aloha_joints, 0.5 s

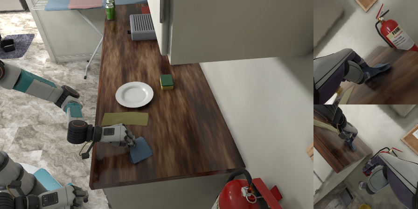R joints 81 25 -93 96 -117 29 -160, 541 121 68, 15 27 -95, 45 84 31, 32, tips 15 24 122, 23 71 123, 6 71 123, -9 32 78, -18 32 70. L joints 8 37 -12 118 -26 -78 61, 521 401 40, 39 43 -81, -63 -52 -58, 0, tips 14 -39 123, 22 -54 121, 8 -55 126, -8 -28 64, -17 -31 56. Torso joints 440. Camera 897 81 785, -42 55 -72, 79 61 0
[0.132, 0.648, -0.213, 2.055, -0.458, -1.369, 1.064, 0.00, 0.014, -0.039, 0.123, 0.022, -0.054, 0.121, 0.008, -0.055, 0.126, -0.008, -0.028, 0.064, -0.017, -0.031, 0.056, 1.419, 0.439, -1.631, 1.667, -2.042, 0.509, -2.801, 0.34, 0.015, 0.024, 0.122, 0.023, 0.071, 0.123, 0.006, 0.071, 0.123, -0.009, 0.032, 0.078, -0.018, 0.032, 0.070, 0.440]

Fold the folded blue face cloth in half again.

[0.041, 0.615, -0.241, 2.118, -0.580, -1.373, 1.125, 0.00, 0.019, -0.071, 0.105, 0.021, -0.045, 0.117, 0.004, -0.033, 0.113, -0.008, -0.028, 0.063, -0.016, -0.031, 0.057, 1.419, 0.438, -1.631, 1.666, -2.042, 0.508, -2.801, 0.35, 0.015, 0.024, 0.122, 0.023, 0.071, 0.123, 0.006, 0.071, 0.123, -0.009, 0.032, 0.078, -0.018, 0.033, 0.071, 0.440]
